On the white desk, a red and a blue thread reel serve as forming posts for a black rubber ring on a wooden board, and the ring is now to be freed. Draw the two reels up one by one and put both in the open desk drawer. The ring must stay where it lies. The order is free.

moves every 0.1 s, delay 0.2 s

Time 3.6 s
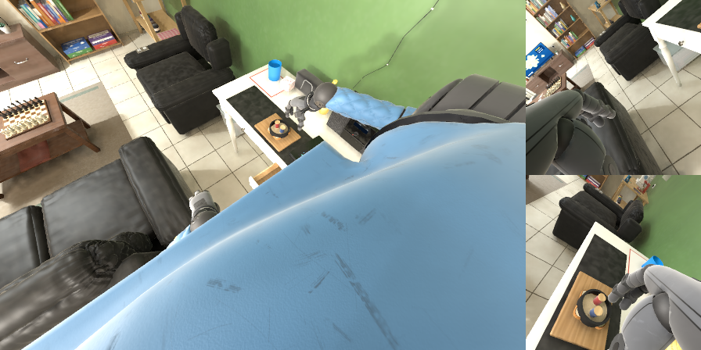C564 R528643387503600499464502593064t517505624i527585625m506586625r487540567e595584313 L449650286500600500560500420096t517513622i529394623m506393625r482393621e412610207

R495498523501517497500i500495500m500495500 L488498491
R495499522501517497500t500501500
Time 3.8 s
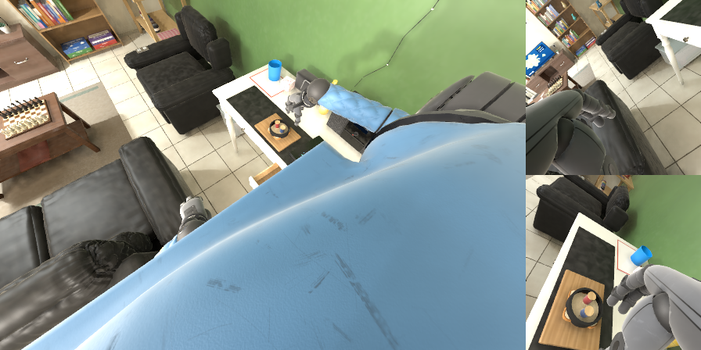C564 R527643392505600499477502597052t517512624i527580625m506580625r487540567e588588316 L444650283500600500560500420096t517513622i529394623m506393625r482393621e408609203

R495499522501518498500t500510498i499492499m500491498r500500498
R495498522501518498500t500499500i500499500m500499500r500500499
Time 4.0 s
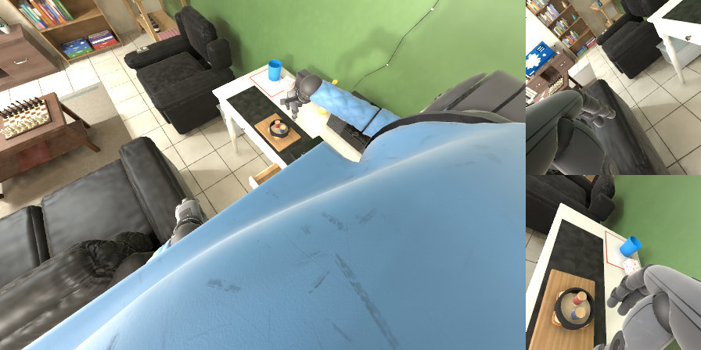C564 R526643399507600498494502600047t517515624i526578625m506578625r487540567e581592318 L443650282500600500560500420096t517513622i529394623m506393625r482393621e407608202

R494497523501517498500t500511498i500495499m500495499r500500499
R493497524501517498500t500497500i500503500m500503501r500500501
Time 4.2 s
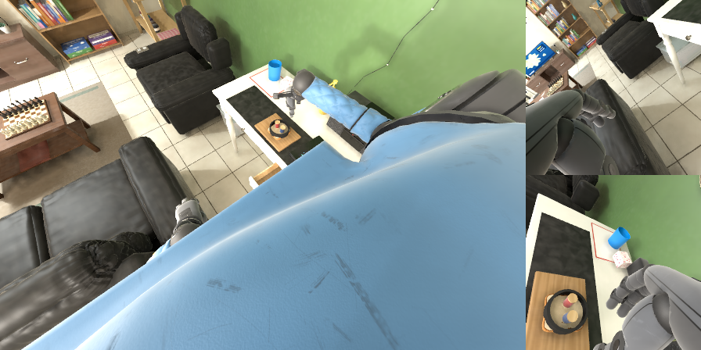C564 R525643403508600498504502600038t517519623i526574624m506574624r487540566e574594321 L443650282500600500561500420096t517513622i529394623m506393625r482393621e407608202

R494497526501517497500t500498500
R493497527501516497500
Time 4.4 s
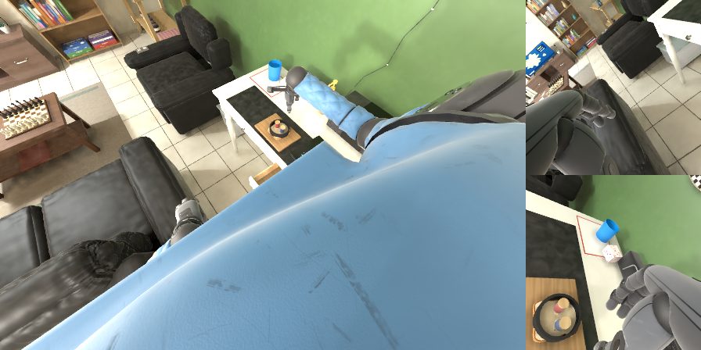C564 R524643408509600497518502598036t517522623i526574624m506574624r487540566e566594325 L443650282500600500561500420096t517513622i529394623m506393625r482393621e407608202

R494496524501513498500
R496497518501510499500 L500499498
